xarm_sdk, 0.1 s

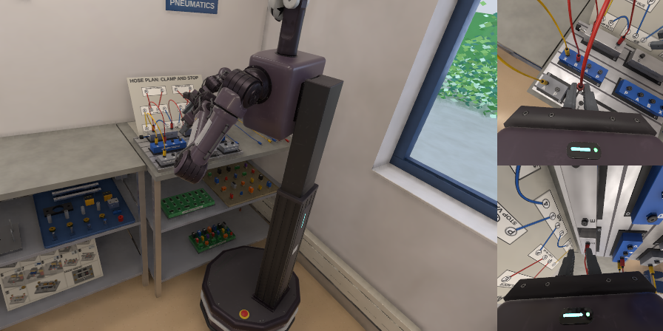R 602 -91 977, 42 46 -78, -88 41 -24, 22. L 443 85 996, 57 5 -82, 9 -100 0, 12. Base. Camera -458 1032 1612, 43 -75 -51, -82 -56 14
right.set_servo_cartesian([602.4, -91.5, 977.0, -163.0, 35.0, -104.9])
right.set_gripper_position(167)
left.set_servo_cartesian([443.0, 85.1, 995.9, 179.8, -35.1, 5.5])
left.set_gripper_position(93)
base.move(0.0, 0.0, 0.0)

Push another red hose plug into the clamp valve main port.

right.set_servo_cartesian([596.5, -114.2, 974.8, -153.3, 32.0, -95.7])
left.set_servo_cartesian([445.5, 84.3, 995.3, 179.8, -35.1, 5.7])
left.set_gripper_position(3)
